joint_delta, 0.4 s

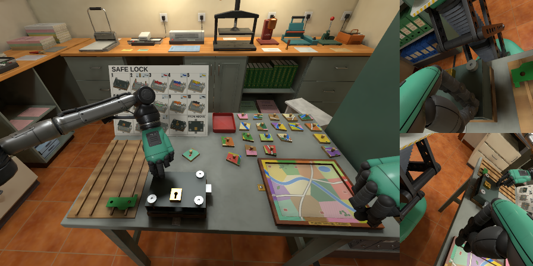R joints -3 63 28 133 111 -98 -50, 295 -261 1002, 0 0 -100, -3 100 0, 0, tips 15 63 115, 22 42 122, 5 40 119, -11 43 56, -22 41 51. L joints 80 44 -79 85 111 -100 -108, 441 180 882, 2 1 -100, 87 49 2, 0, tips 17 -41 121, 26 -50 126, 6 -61 130, -10 -44 55, -21 -41 51. Torso joints 245. Base. Head 6 34. Camera 142 10 1306, 75 9 -65, 11 -99 -1

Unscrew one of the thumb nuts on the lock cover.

R500501499497500500498500t502499501i499499499m500501501r500500499l500500500 L481549504533533595612500t503469483i491521489m497530481r500501500l500501501 B500500500
